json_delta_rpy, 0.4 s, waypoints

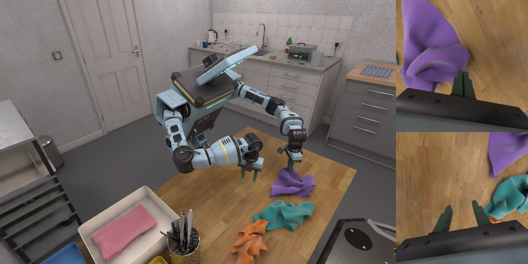R 536 -177 880, 0 0 -100, 93 36 0, 46. L 626 102 815, 1 -1 -100, -72 70 -2, 2. Base. Camera 928 -875 1651, -61 58 -54, 71 71 -4

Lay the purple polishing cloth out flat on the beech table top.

{"right": {"position": {"x": 0.1, "y": 0.3, "z": 0.9}, "rotation": {"roll": 0.0, "pitch": -0.1, "yaw": 0.0}}, "left": {"position": {"x": -49.6, "y": 43.5, "z": 16.0}, "rotation": {"roll": -0.1, "pitch": 0.6, "yaw": 27.8}, "grip": 0.01}, "base": {"forward": -0.1, "left": 0.0, "turn_left": 0.0}}
